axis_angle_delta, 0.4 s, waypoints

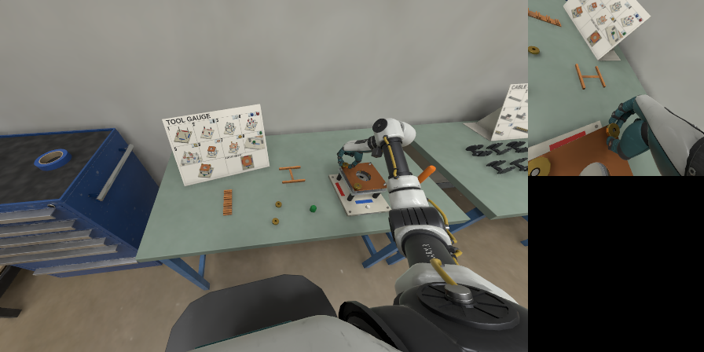R 529 -480 964, -1 -1 -100, 82 57 -1, 20, tips 14 28 124, 24 63 125, 6 63 125, -10 40 63, -21 39 57. Base. Head -12 48. Camera 74 -22 1502, 65 -14 -75, -21 -98 0

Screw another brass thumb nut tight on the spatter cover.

position: -0.1 0.1 -0.1; rotation: 0.00 0.00 -1.00 42.8; gripper: 0.5; thumb: 0.4 1.9 -0.5; index: -0.2 -1.0 -0.3; middle: -0.1 -0.9 -0.3; ring: 0.0 0.1 -0.5; little: 0.0 0.1 -0.4
